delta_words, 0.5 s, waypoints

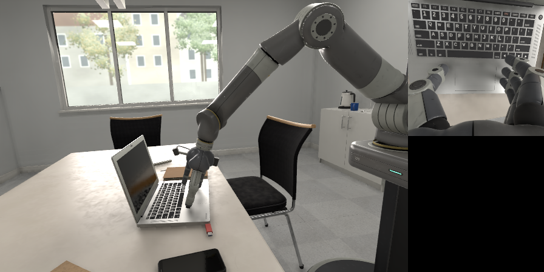R -66 360 755, -31 95 7, 2 -7 100, 121, tips 0 -74 175, 30 70 178, 0 70 178, -30 72 178. Camera 1120, -1 20 98, 100 5 0

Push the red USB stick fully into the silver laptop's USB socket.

R right 31 down 14 away 4 ccw 1 close 14t500503501i500500500m500500500r500495501
